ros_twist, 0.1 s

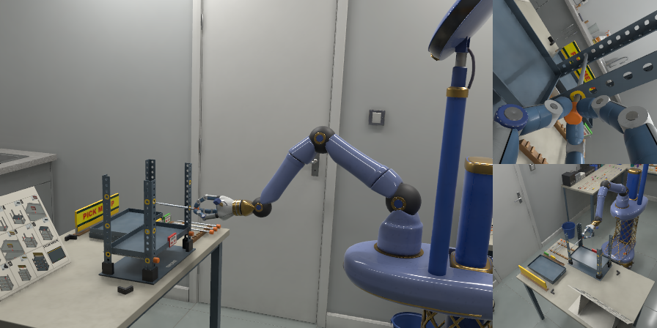R 791 2 178, 99 2 -15, 9 -86 49, 10, tips 0 -12 145, 9 6 145, -14 8 146. Base. Camera 10 1725 738, 32 -93 -20, -94 -33 3

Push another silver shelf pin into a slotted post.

twist: {linear: {x: 0.029, y: 0.005, z: 0.001}, angular: {x: 0.00, y: 0.00, z: 0.00}}
gripper: {position: 0.011}
thumb: {thumb_x: 0.000, thumb_y: -0.030, thumb_z: 0.030}
index: {index_x: 0.050, index_y: 0.030, index_z: 0.040}
middle: {middle_x: -0.030, middle_y: 0.020, middle_z: 0.050}
cmd_vel: {linear: {x: 0.000, y: 0.000}, angular: {z: 0.00}}
